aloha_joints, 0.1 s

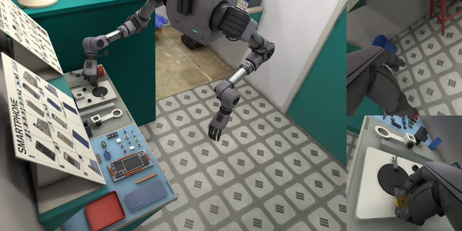R joints -9 40 105 63 -64 -41, 409 -384 896, -1 0 -100, 70 71 -1, 17, tips 15 31 124, 22 65 125, 5 63 125, -11 40 61, -27 38 55. L joints -57 7 126 0 -51 0, 82 305 826, -33 10 -94, -94 8 34, 96, tips 15 12 123, 26 -105 124, 5 -106 125, -16 -106 122, -40 -102 103. Torso joints 569. Base. Camera 900 721 1857, -50 -46 -73, -72 69 5
[-1.002, 0.124, 2.200, -0.003, -0.897, 0.001, 1.00, 0.015, 0.012, 0.123, 0.026, -0.105, 0.124, 0.005, -0.106, 0.125, -0.016, -0.106, 0.122, -0.040, -0.102, 0.103, -0.151, 0.696, 1.827, 1.095, -1.119, -0.714, 0.18, 0.015, 0.031, 0.124, 0.022, 0.065, 0.125, 0.005, 0.063, 0.125, -0.011, 0.040, 0.061, -0.027, 0.038, 0.055, 0.569, 0.000, 0.000, 0.000]

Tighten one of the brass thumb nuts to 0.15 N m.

[-1.002, 0.124, 2.200, -0.005, -0.897, 0.001, 1.00, 0.015, 0.012, 0.123, 0.026, -0.105, 0.124, 0.005, -0.106, 0.125, -0.016, -0.106, 0.122, -0.040, -0.102, 0.103, -0.258, 0.589, 1.939, 0.660, -0.984, -0.149, 0.02, 0.016, 0.042, 0.121, 0.022, 0.058, 0.123, 0.005, 0.057, 0.122, -0.011, 0.041, 0.058, -0.027, 0.038, 0.054, 0.569, 0.000, 0.000, 0.000]
